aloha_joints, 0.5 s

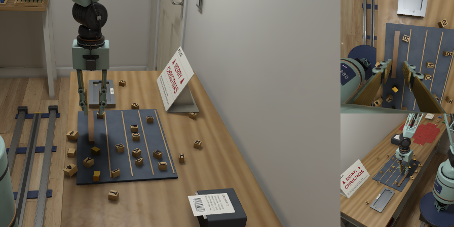R joints 18 19 143 -3 18 -57, 447 -139 111, -1 -1 -100, 66 -75 1, 40. Torso joints 55. Base. Camera -452 -991 820, 74 44 -51, 54 -84 7
[0.312, 0.330, 2.501, -0.044, 0.312, -0.987, 0.22, 0.055, 0.000, 0.000, 0.000]

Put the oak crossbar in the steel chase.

[0.322, 0.329, 2.503, -0.002, 0.309, -1.036, 0.22, 0.055, 0.000, 0.000, 0.054]
